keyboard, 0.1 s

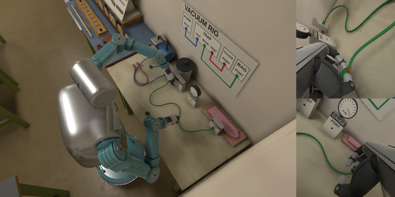R 75 1085 433, 11 99 5, 91 -12 39, 14, tips 17 26 106, 17 68 108, 6 43 74. L 93 1143 788, 17 98 11, -52 0 85, 3, tips 18 -34 105, 20 -58 108, 7 -45 62. Base. Camera 1179, -5 87 49, 100 6 0

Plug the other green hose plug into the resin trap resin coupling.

R> x1 L> d1 x2
